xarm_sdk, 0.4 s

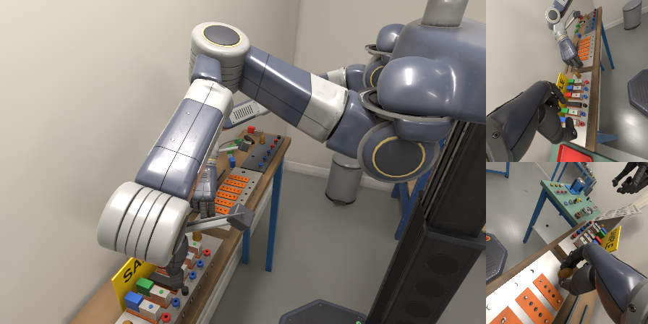R 452 124 38, 0 0 -100, -32 95 0, 15, tips 15 32 124, 24 61 126, 6 62 125, -10 40 66, -22 39 59. L 368 398 177, 0 -1 -100, -58 82 0, 18, tips 17 -23 106, 17 -70 107, 6 -44 74, -10 -40 66, -21 -39 60. Base. Camera 156 661 581, 30 -80 -52, -93 -36 2
right.set_servo_cartesian([452.5, 124.3, 37.9, -179.8, 0.0, -161.6])
right.set_gripper_position(131)
right.move_thumb(14.8, 31.7, 124.5)
right.move_index(24.2, 61.0, 125.8)
right.move_middle(6.3, 62.1, 125.4)
right.move_ring(-9.9, 40.4, 65.7)
right.move_little(-21.6, 39.1, 59.1)
left.set_servo_cartesian([368.1, 397.7, 176.5, -179.7, -0.2, -144.7])
left.set_gripper_position(163)
left.move_thumb(16.7, -23.4, 106.1)
left.move_index(16.9, -70.1, 107.4)
left.move_middle(6.0, -43.5, 74.2)
left.move_ring(-10.1, -40.3, 66.1)
left.move_little(-21.3, -38.9, 59.7)
base.move(0.0, 0.0, 0.0)

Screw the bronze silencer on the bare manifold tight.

right.set_servo_cartesian([452.0, 123.5, 37.3, -179.7, 0.0, -196.1])
right.set_gripper_position(2)
right.move_thumb(17.0, 45.8, 120.1)
right.move_index(22.6, 54.8, 123.2)
right.move_middle(5.5, 54.1, 122.6)
right.move_ring(-9.9, 40.3, 61.4)
right.move_little(-20.2, 39.6, 55.4)
left.set_servo_cartesian([368.2, 396.7, 177.0, -179.8, -0.1, -144.7])
left.set_gripper_position(164)
left.move_thumb(16.7, -22.6, 107.0)
left.move_index(16.8, -70.1, 107.4)
left.move_middle(6.0, -43.5, 74.3)
left.move_ring(-10.2, -40.3, 65.3)
left.move_little(-21.0, -38.9, 59.7)
base.move(0.1, -0.1, 0.0)
